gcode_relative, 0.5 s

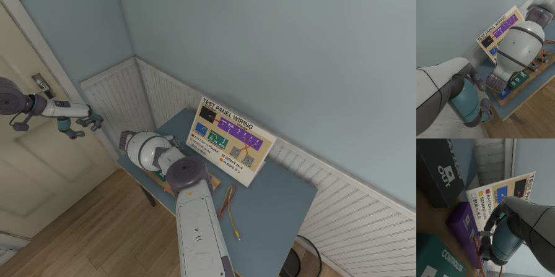R 715 86 78, -29 -74 -61, 87 -46 14, 3, tips 24 40 134, 28 70 136, 9 56 78. L 600 384 336, 0 1 -100, -76 64 0, 10, tips 25 -37 133, 26 -80 135, 8 -54 93. Base. Camera 233 -125 910, 60 9 -80, 18 -98 3

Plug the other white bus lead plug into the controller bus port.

T1 G91 G1 X12.9 Y22.3 Z-3.4 A1.0 B0.5 C-1.2 S0.0
T1 M100 (thumb) 0.5 5.7 -3.5
T1 M100 (index) 1.1 -5.6 -4.8
T2 G91 G1 X0.0 Y0.0 Z0.0 A0.0 B0.0 C0.0 S9.7
